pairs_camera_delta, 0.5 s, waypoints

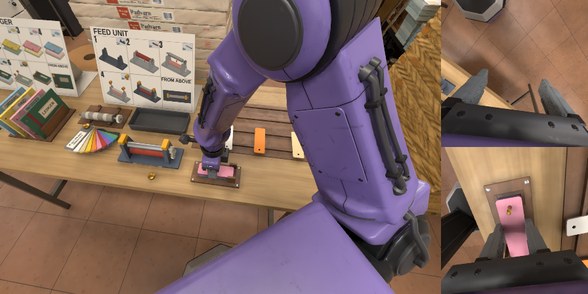R -22 74 646, 0 56 83, 14 -82 56, 39. L -516 181 317, 0 56 83, -89 38 -25, 94. Base. Head -27 56. Camera 617, 0 -56 -83

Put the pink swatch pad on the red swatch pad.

R: position x=+1 y=+0 z=+1 grip=+15 | L: position x=+0 y=+0 z=+0 | base forward=+0 left=+0 turn_left=+0.0
